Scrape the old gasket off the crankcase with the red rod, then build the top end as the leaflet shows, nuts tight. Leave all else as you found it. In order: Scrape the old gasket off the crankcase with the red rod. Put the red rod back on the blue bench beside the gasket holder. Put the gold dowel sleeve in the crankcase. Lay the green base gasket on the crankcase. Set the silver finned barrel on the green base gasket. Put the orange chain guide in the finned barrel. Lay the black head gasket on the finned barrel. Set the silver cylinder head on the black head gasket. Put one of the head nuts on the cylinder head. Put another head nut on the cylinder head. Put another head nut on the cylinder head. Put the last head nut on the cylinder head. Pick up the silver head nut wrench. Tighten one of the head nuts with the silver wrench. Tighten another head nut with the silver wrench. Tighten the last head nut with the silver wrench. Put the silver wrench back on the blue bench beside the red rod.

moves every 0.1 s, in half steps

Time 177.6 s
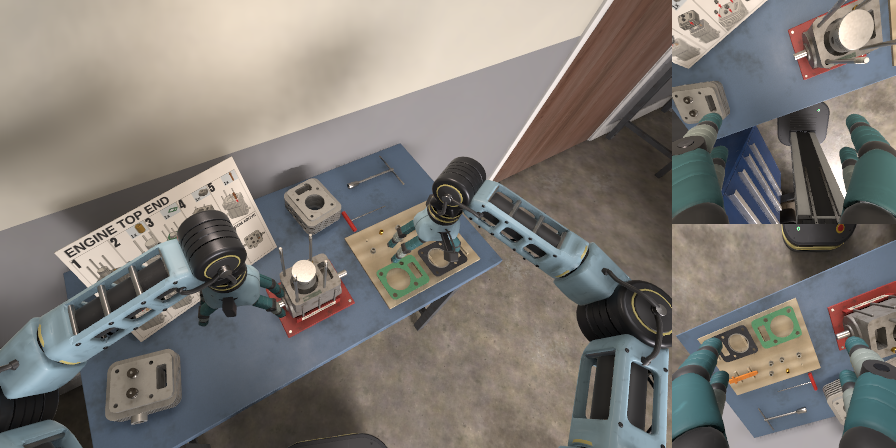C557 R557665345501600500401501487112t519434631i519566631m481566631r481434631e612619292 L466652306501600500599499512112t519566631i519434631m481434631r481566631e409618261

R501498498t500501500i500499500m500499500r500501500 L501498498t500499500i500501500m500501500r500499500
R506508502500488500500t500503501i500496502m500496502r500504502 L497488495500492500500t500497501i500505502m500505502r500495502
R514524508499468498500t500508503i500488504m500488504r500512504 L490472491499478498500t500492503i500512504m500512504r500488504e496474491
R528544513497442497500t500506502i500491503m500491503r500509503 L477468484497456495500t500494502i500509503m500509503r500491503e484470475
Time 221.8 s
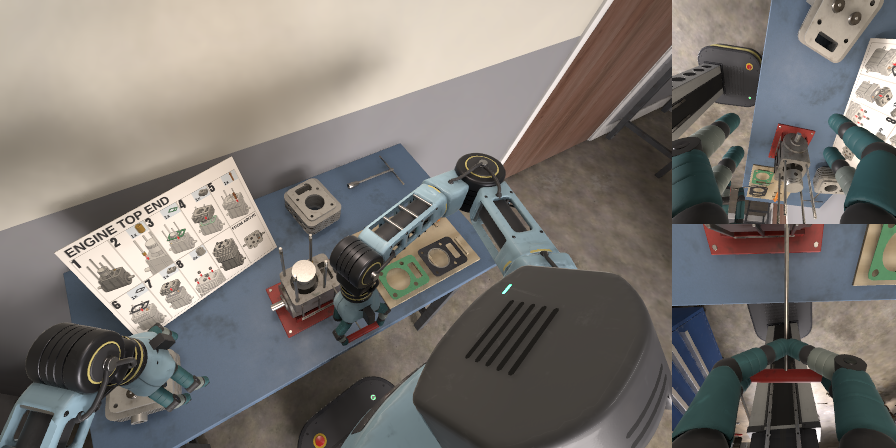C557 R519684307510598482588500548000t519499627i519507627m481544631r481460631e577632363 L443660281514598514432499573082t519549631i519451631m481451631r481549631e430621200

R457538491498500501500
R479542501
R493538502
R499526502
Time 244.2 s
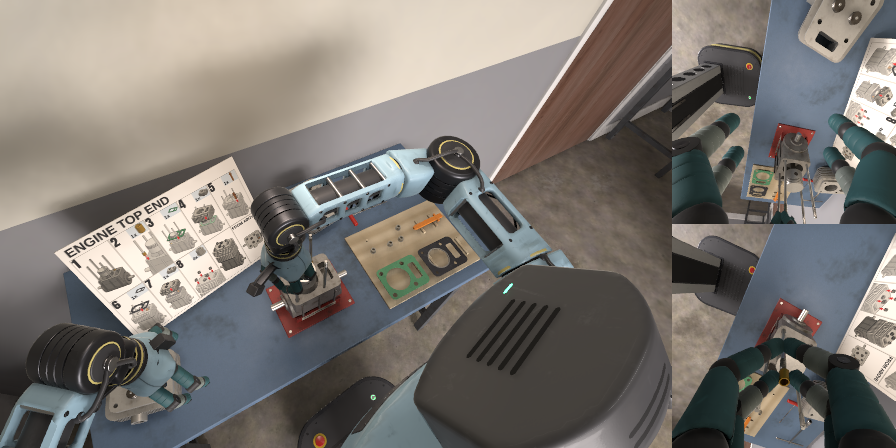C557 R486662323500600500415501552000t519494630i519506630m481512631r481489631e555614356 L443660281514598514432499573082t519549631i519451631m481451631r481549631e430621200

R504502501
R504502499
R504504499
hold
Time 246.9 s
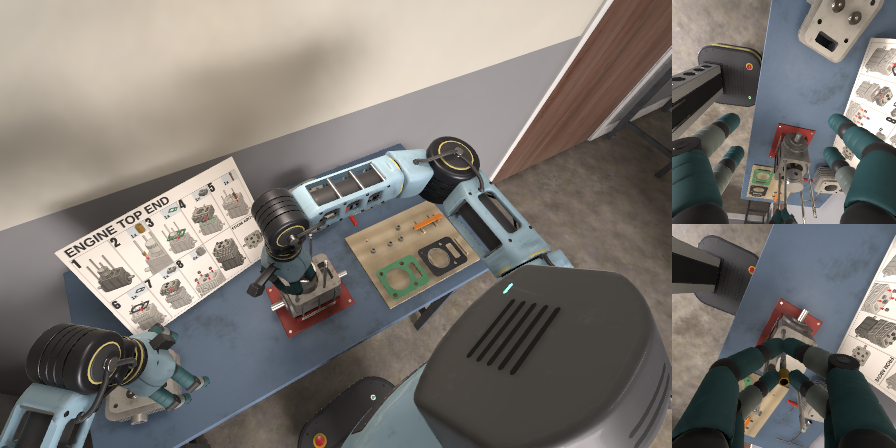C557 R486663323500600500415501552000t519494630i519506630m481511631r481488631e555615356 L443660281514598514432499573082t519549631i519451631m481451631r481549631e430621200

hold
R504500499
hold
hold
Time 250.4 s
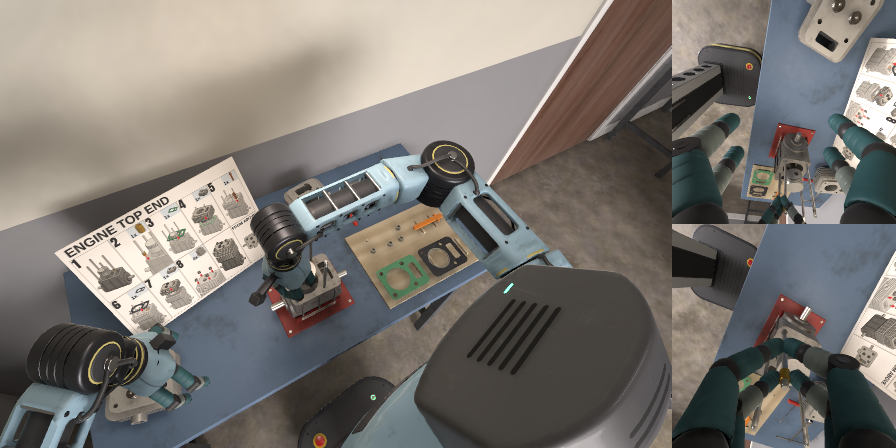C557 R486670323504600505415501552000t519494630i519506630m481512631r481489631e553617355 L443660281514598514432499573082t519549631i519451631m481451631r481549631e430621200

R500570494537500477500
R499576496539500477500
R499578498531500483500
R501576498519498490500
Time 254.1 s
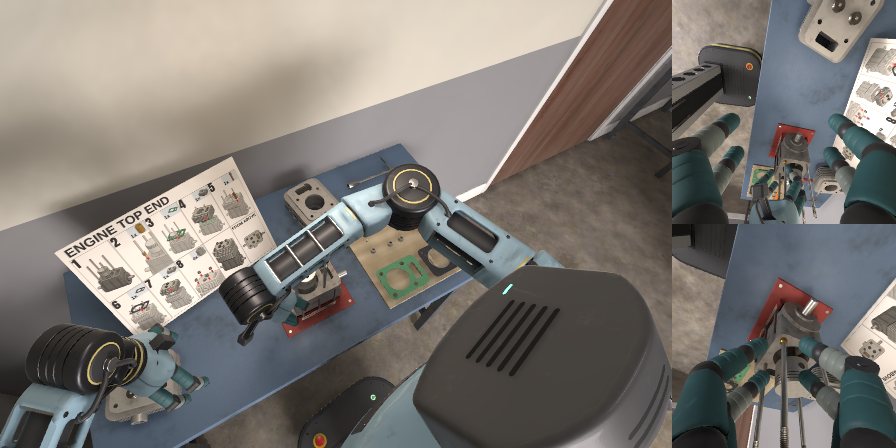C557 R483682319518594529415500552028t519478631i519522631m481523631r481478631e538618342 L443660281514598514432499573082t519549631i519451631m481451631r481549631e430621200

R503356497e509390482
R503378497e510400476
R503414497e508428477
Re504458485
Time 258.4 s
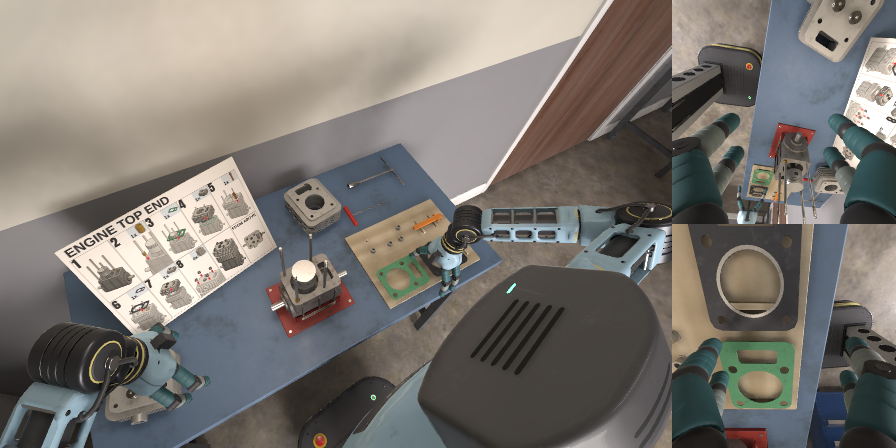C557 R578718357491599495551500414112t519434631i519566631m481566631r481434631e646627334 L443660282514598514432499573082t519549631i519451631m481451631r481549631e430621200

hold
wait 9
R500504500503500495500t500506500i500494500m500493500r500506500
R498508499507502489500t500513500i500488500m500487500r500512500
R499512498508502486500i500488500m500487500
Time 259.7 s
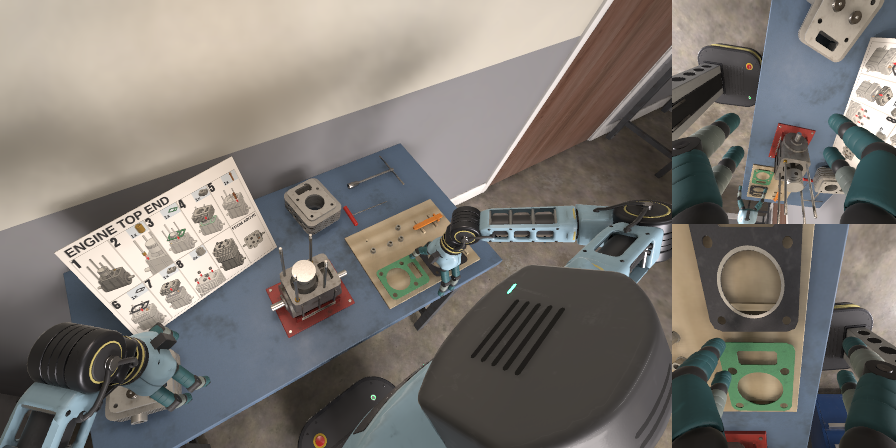C557 R578719357493600496551500414105t519440631i519561631m481560631r481439632e645627336 L443660281514598514432499573082t519549631i519451631m481451631r481549631e430621200

R497512497508502486500t500512500i500489500m500488500r500511500
R498514499508504486500t500512499i500489500m500488499r500511500
R498516499510504486500t500512494i500489497m500488493r500511498
R499526498509502488500t500513488i500489493m500487489r500511494
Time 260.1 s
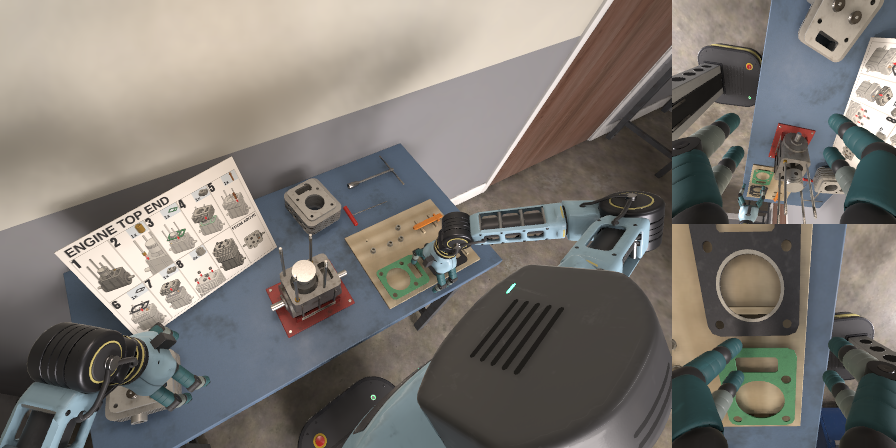C557 R578721357502600501549500413076t519455630i519548631m481546630r481452631e641627341 L443660282514598514432499573082t519549631i519451631m481451631r481549631e430621200

R499536496506502491500t500516483i500487486m500483483r500512487
R499542496503500495500t500514485i500484483m500485485r500516482
R501542496t500510489i500486485m500489488r500514484
R501530498t500507494i500490489m500492492r500511488
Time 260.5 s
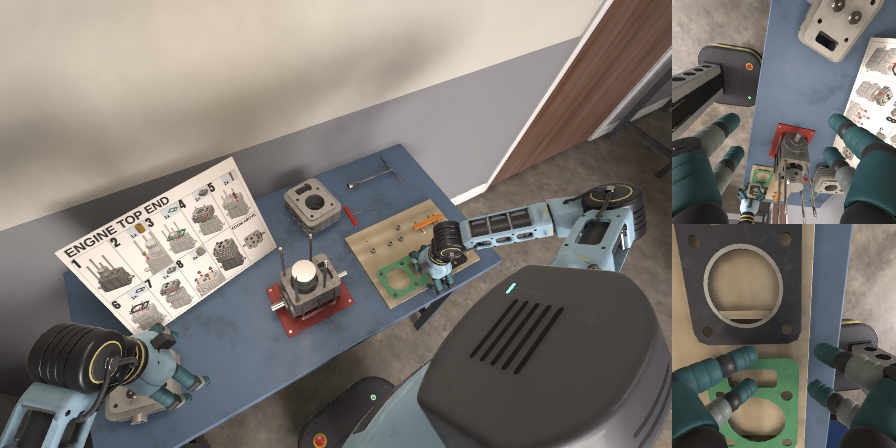C557 R578727357506600504549501413042t519473612i519531616m481528613r481469616e636628346 L443660282514598514432499573082t519549631i519451631m481451631r481549631e430621200

Rt500502497i500493493m500498497r500508493
Rt500502499i500498497m500497498r500502497
Ri500499500m500500499r500501500
Rt500503499i500497499m500496498r500503499
Rt500501500i500499500m500500499r500501500
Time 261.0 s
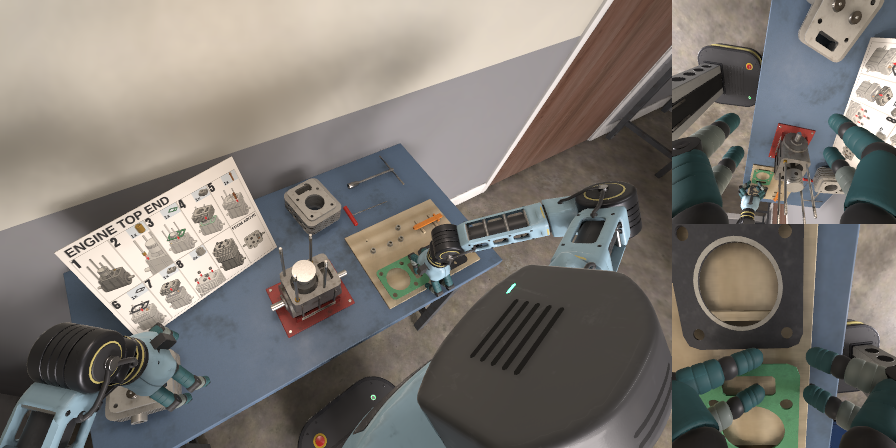C557 R578730356506600504549501413031t519477609i519524610m481524609r481476610e635629347 L443660281514598514432499573082t519549631i519451631m481451631r481549631e430621200

R502500499t500502499i500496498m500496499r500504498
R505502497500502500500t500499501i500500499m500500501r500500499
R507502498
Rt500499500i500501500r500499500
Rm500501500
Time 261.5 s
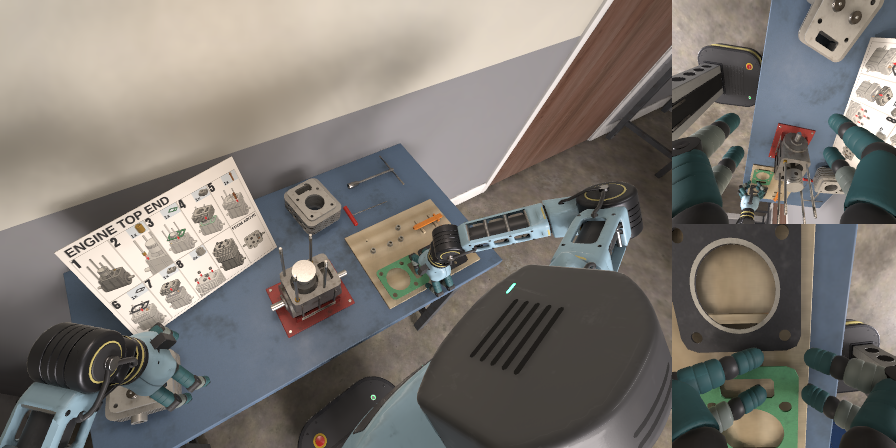C557 R578730356506600504548501412031t519477609i519523609m481523609r481477609e636629346 L443660281514598514432499573082t519549631i519451631m481451631r481549631e430621200

hold
Rt500505500i500496500m500495499r500505500
Rm500495500
Ri500496501m500495500
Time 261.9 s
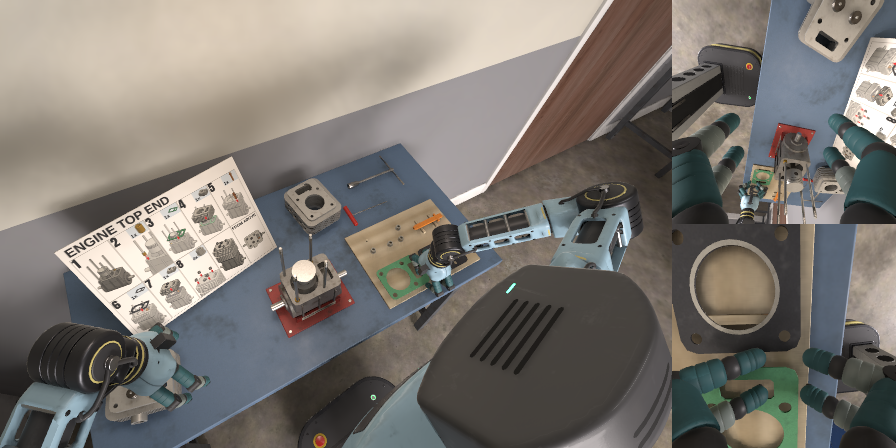C557 R578730356506600504548501412025t519480609i519521609m481521609r481479609e636629346 L443660282514598514432499573082t519549631i519451631m481451631r481549631e430621200

Rt500505500i500496500m500495500r500505500
Rt500505500i500495500m500495500r500504500
Rt500505500i500495500m500495500r500504500
Rt500505500i500495500m500495500r500504500
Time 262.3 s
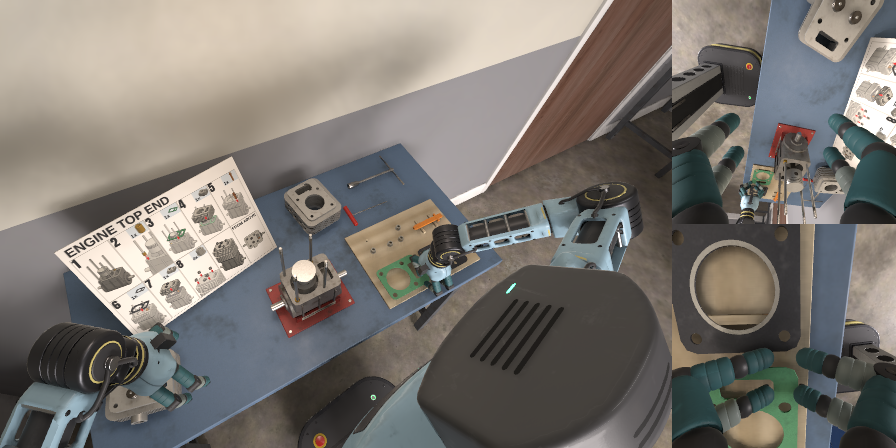C557 R578730356506600504548501412016t519485609i519517609m481516609r481484609e636629346 L443660281514598514432499573082t519549631i519451631m481451631r481549631e430621200

Rt500505500i500495500m500495500r500504500
Rt500505500i500495500m500495500r500504500
R501500498t500505500i500495500m500500499r500499500
Rt500505500i500495500m500500499
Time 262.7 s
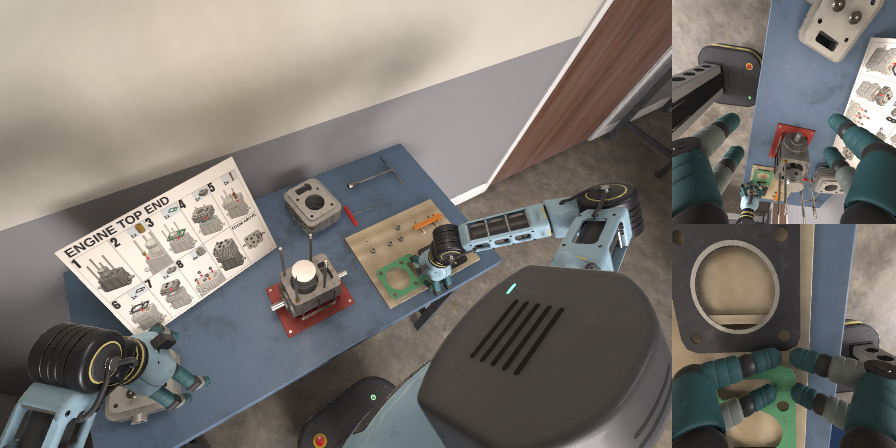C557 R578730356506600504548501412004t519491609i519511609m481513610r481485609e636629346 L443660281514598514432499573082t519549631i519451631m481451631r481549631e430621200

Rt500505500i500495500
Ri500495500
Rt500500499i500499500m500499500r500501500
Rt500503498i500496497m500494497r500506497
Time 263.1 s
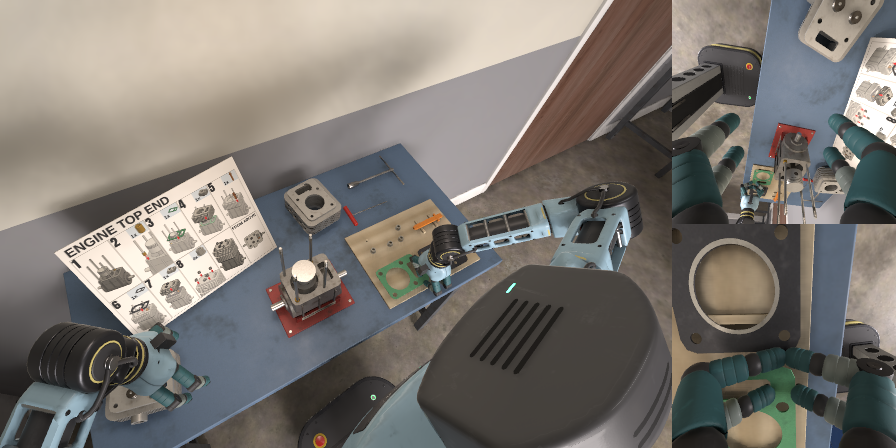C557 R578730356506600504548501412000t519495609i519508610m481513609r481485609e636629346 L443660282514598514432499573082t519549631i519451631m481451631r481549631e430621200

Rt500506495i500491492m500489493r500511493
Rt500509493i500487489m500485489r500515489
Rm500485488
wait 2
R502488499
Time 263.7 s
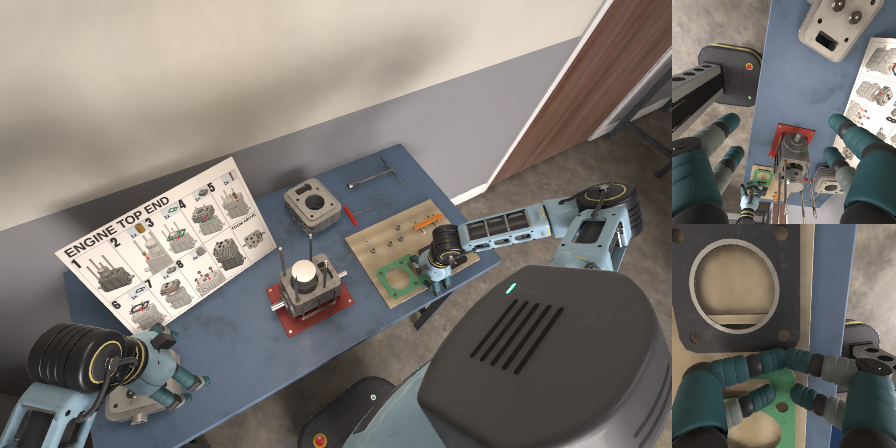C557 R578730356506600504548501412000t519496608i519506608m481513609r481485609e636629346 L443660281514598514432499573082t519549631i519451631m481451631r481549631e430621200

R502474499
R502466499
R502464499
R501474498
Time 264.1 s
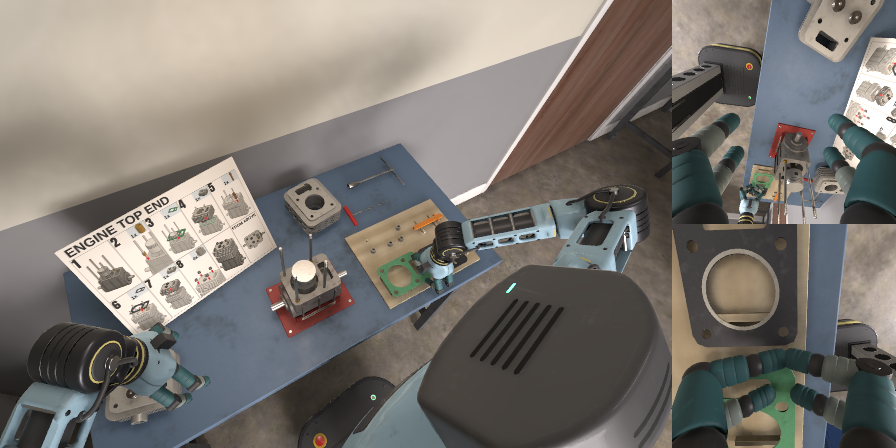C557 R579725356506600504548501412000t519496608i519506608m481513609r481485609e638628344 L443660281514598514432499573082t519549631i519451631m481451631r481549631e430621200

hold
R501496498
hold
hold
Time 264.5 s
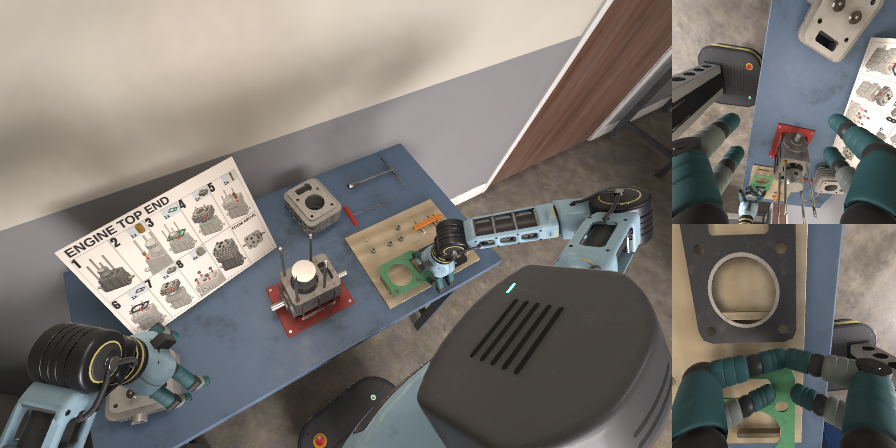C557 R579724356506600504548501412000t519496608i519506608m481513609r481485609e639627343 L443660282514598514432499573082t519549631i519451631m481451631r481549631e430621200

R501466498
R499434496
R495404495
R487394493
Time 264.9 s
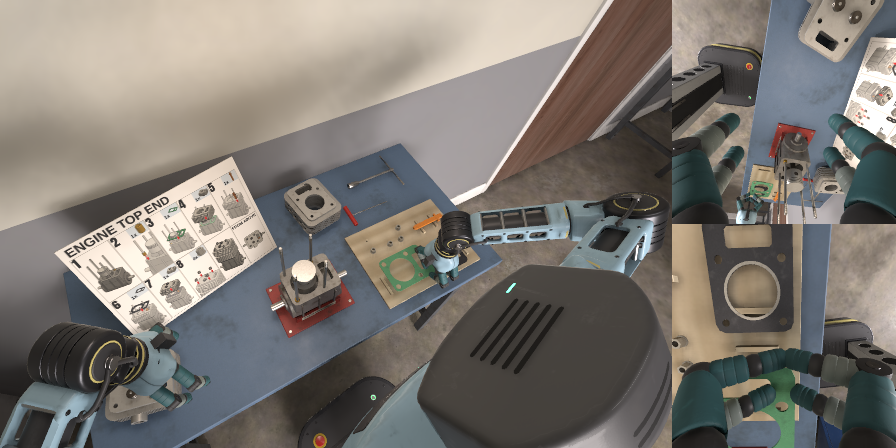C557 R578715356506600504548501412000t519496608i519506608m481513609r481485609e642626339 L443660282514598514432499573082t519549631i519451631m481451631r481549631e430621200

R473388491500498500500
R463386492
R455384490
R453382490
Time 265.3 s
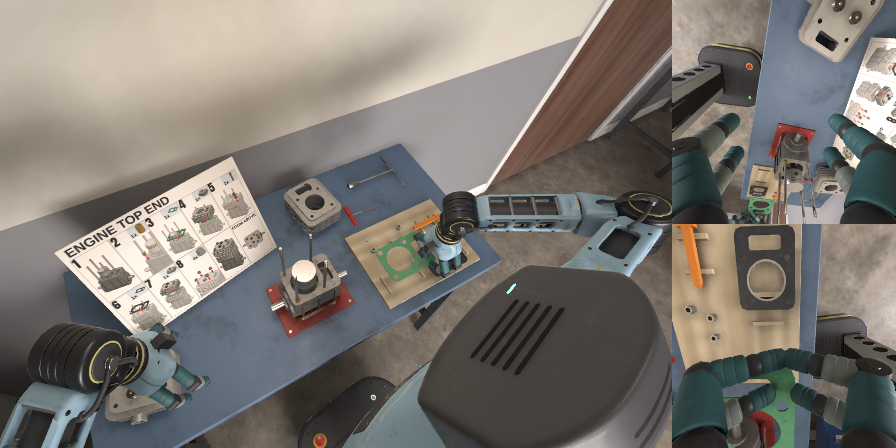C557 R572694355505600505548502413000t519496608i519506608m481513609r481485609e643625338 L443660282514598514432499573082t519549631i519451631m481451631r481549631e430621200

R454384486498498499500
R455386484
R455390484500498500500
R452390487499498502500
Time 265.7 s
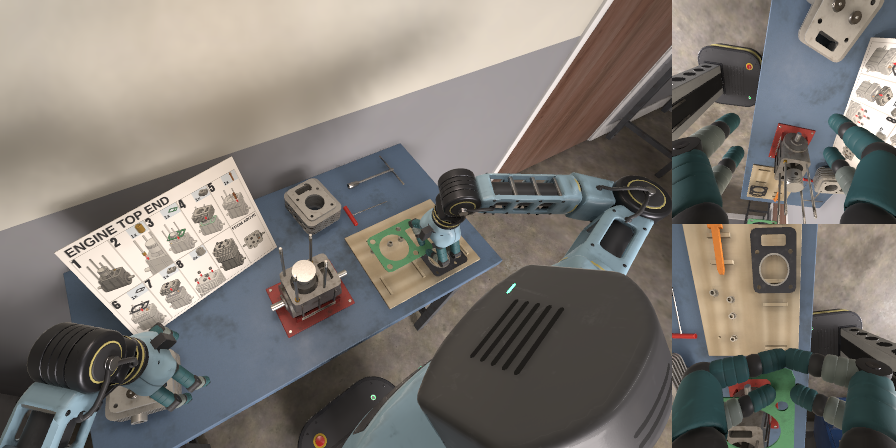C557 R564676352505600505549502413000t519496608i519506608m481513609r481485609e639622344 L443660281514598514432499573082t519549631i519451631m481451631r481549631e430621200

R449392489
R441396487
R426414483498498499500
R409436478e399450561
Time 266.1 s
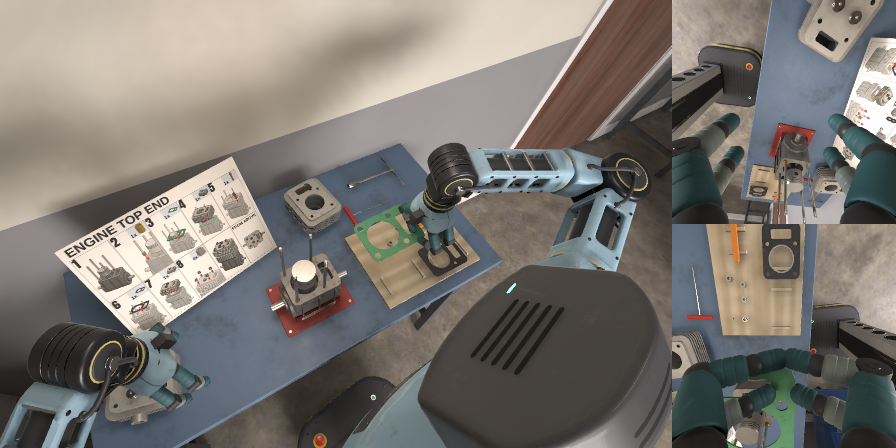C557 R554660350505600505550502413000t519496608i519506608m481513609r481485609e629616352 L444660281514598514432499573082t519549631i519451631m481451631r481549631e430621200

R395464475e386452557
R387482475
R388494471
R390498469
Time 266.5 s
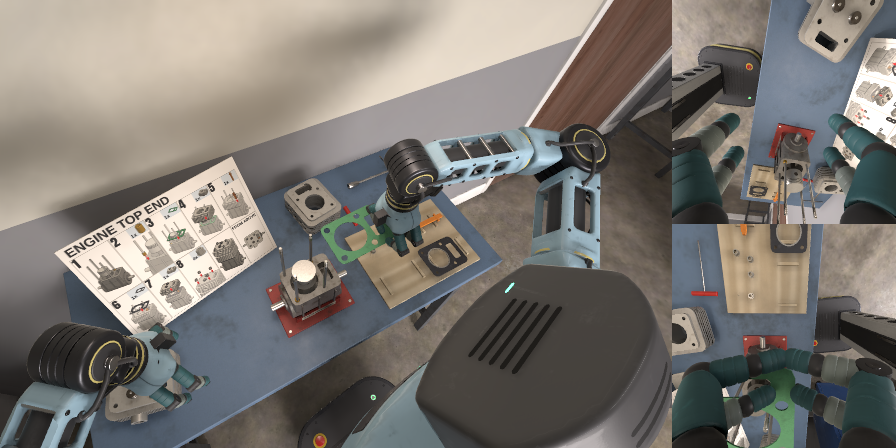C557 R538657347506600504550501414000t519496608i519506608m481513609r481485609e609609361 L443660282514598514432499573082t519549631i519451631m481451631r481549631e430621200

R394500472
R394502477
R404504481
R417506485
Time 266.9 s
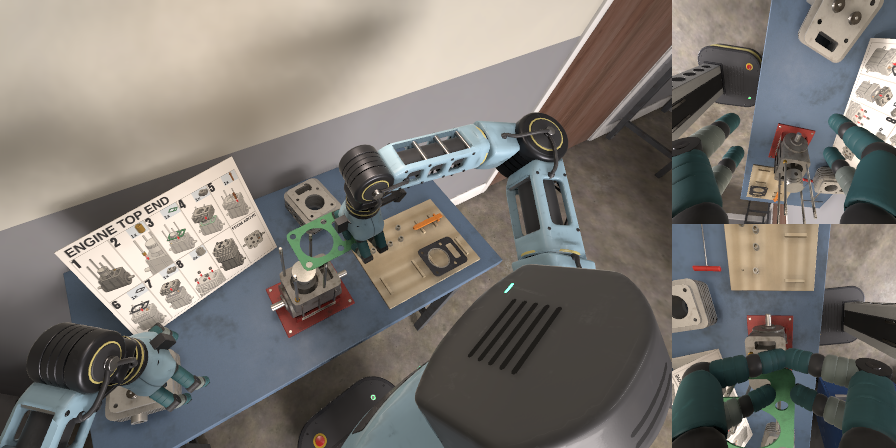C557 R519657343506600504550500414000t519496608i519506608m481513609r481485609e590606363 L443660281514598514432499573082t519549631i519451631m481451631r481549631e430621200

R445504488
hold
hold
hold
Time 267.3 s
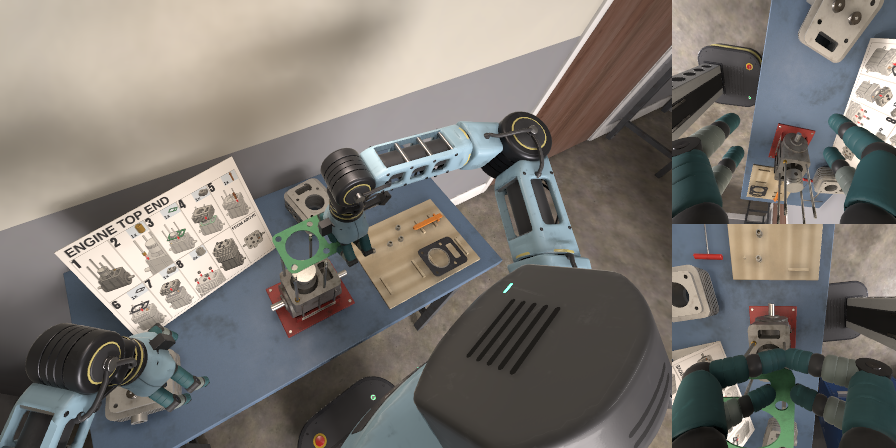C557 R513657341505600504550501414000t519496608i519506608m481513609r481485609e583606363 L443660281514598514432499573082t519549631i519451631m481451631r481549631e430621199

hold
hold
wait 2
R504500501
hold
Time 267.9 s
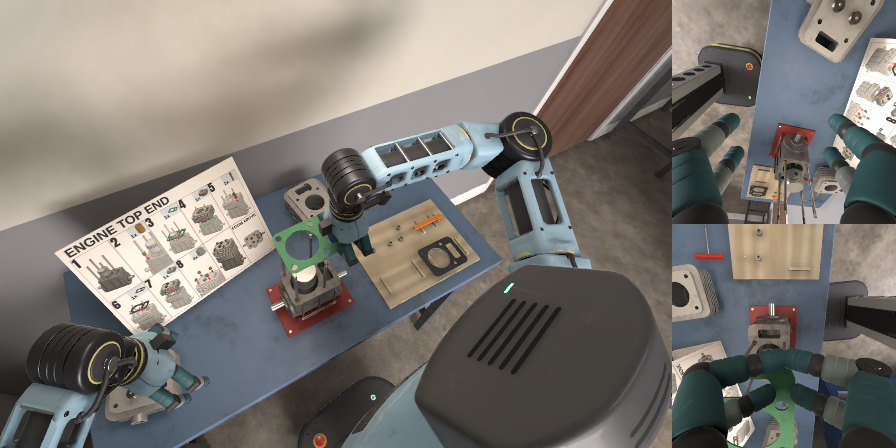C557 R513657342505600504550501414000t519496608i519506608m481513609r481485609e583606363 L443660281514598514432499573082t519549631i519451631m481451631r481549631e430621199

hold
hold
hold
R503512497499500504500
R505524497497498505500
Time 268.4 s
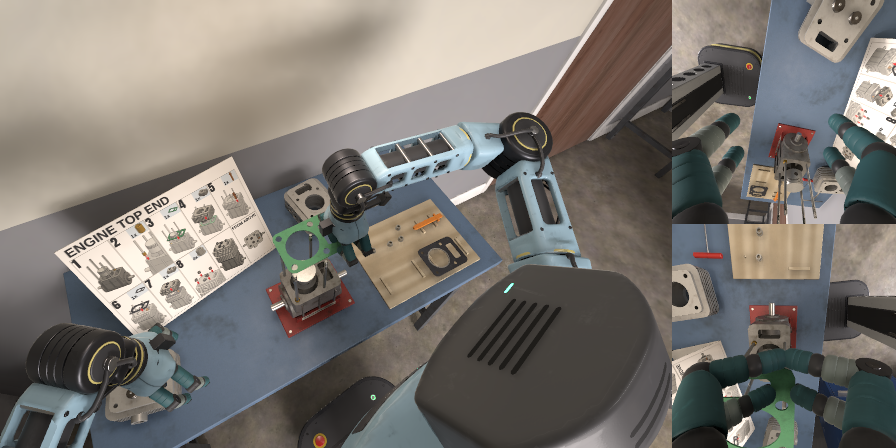C557 R513659342504600504550501414000t519496608i519506608m481513609r481485609e584606363 L443660281514598514432499573082t519549631i519451631m481451631r481549631e430621199

R505532497495498505500e514512504
R504534499495500505500
R503532497497500505500
R501530496
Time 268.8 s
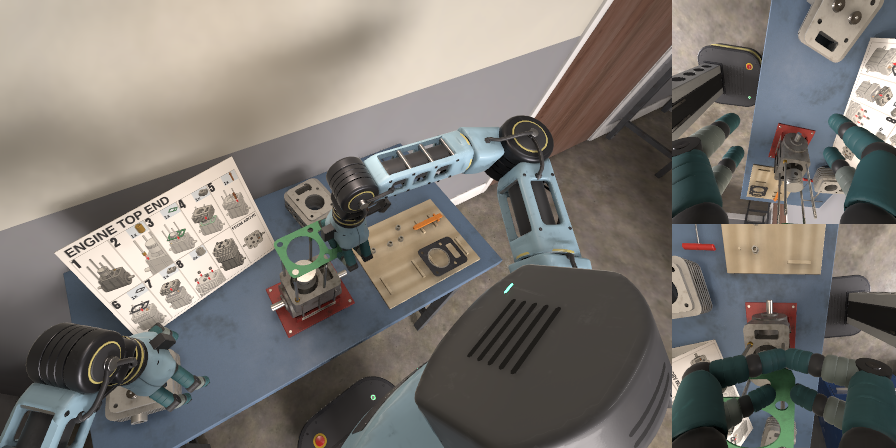C557 R513664341502600501551500414000t519496608i519506608m481513609r481485609e586609364 L443660281514598514432499573082t519549631i519451631m481451631r481549631e430621200

R501520496
R502510499
hold
hold
hold
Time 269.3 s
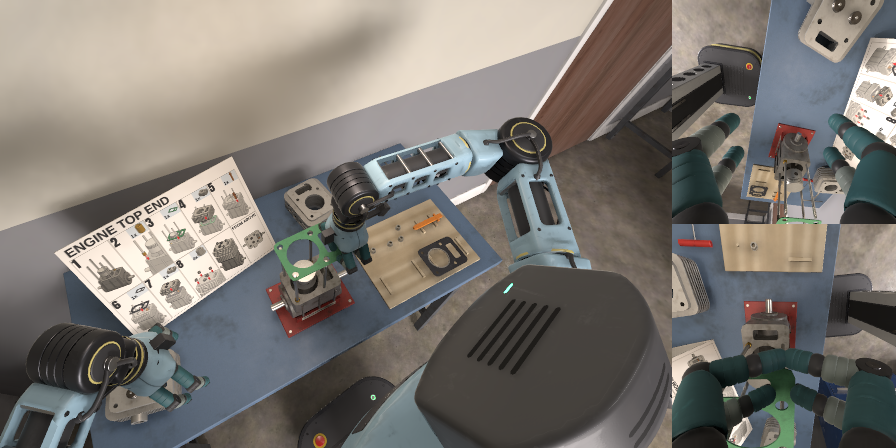C557 R513666341501600501551500414000t519496608i519506608m481513609r481485609e586610364 L443660281514598514432499573082t519549631i519451631m481451631r481549631e430621200

R502502499
R503506497500502500500
R501510496499504502500
R501514496
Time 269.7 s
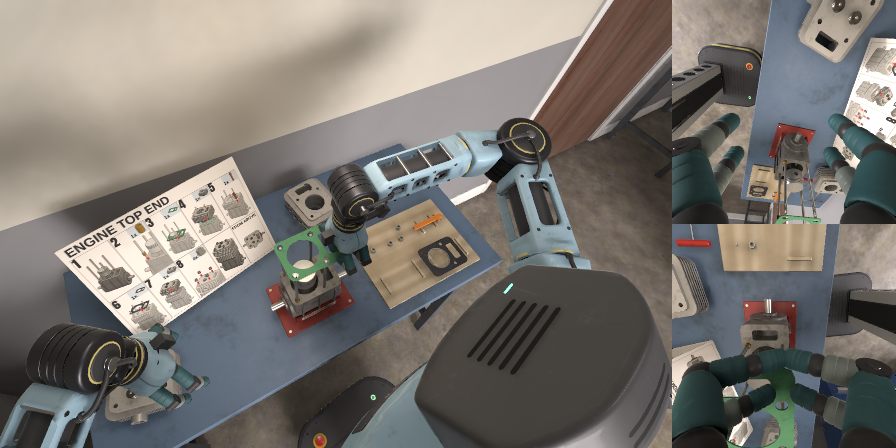C557 R513667341501600501550500413000t519496608i519506608m481513609r481485609e586610364 L443660281514598514432499573082t519549631i519451631m481451631r481549631e430621200

R503514497
R505516497
R505516497
R504512499
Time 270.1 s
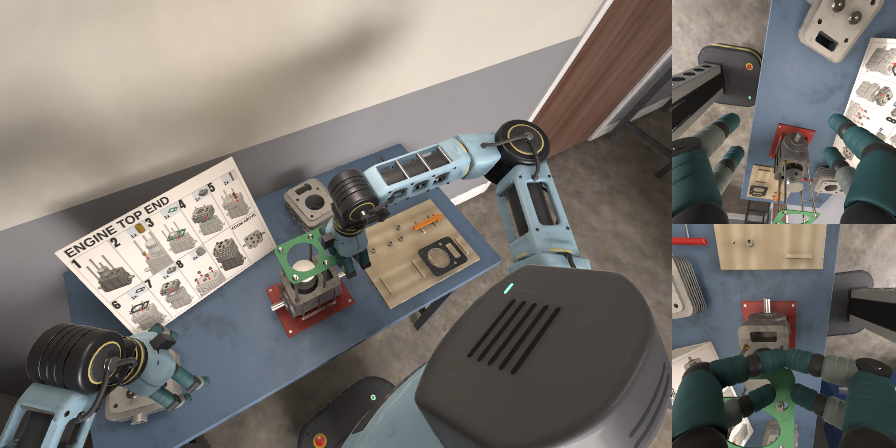C557 R513670340500600501549501413000t519496608i519506608m481513609r481485609e586611364 L443660281514598514432499573082t519549631i519451631m481451631r481549631e430621200

hold
hold
hold
R501522498497500503500
R501546498496500507500
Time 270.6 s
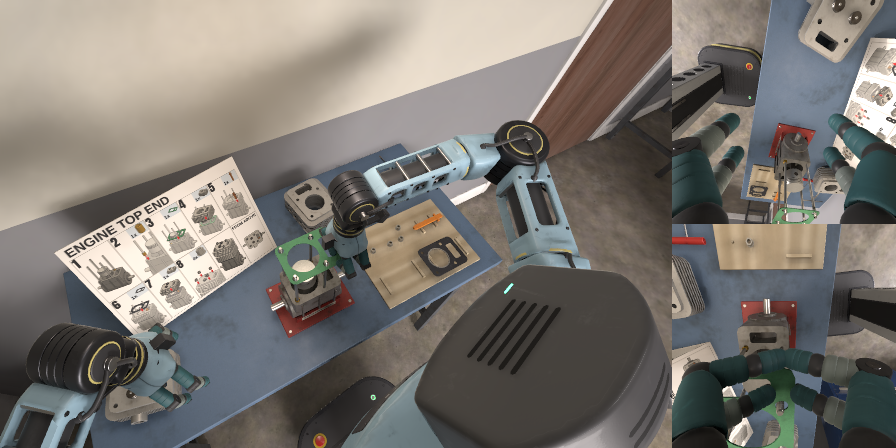C557 R513671340500600500549500413000t519496608i519506608m481513609r481485609e586612364 L443660281514598514432499573082t519549631i519451631m481451631r481549631e430621200

R501566498493500511500
R504572499493500511500
R507574498
R507576498
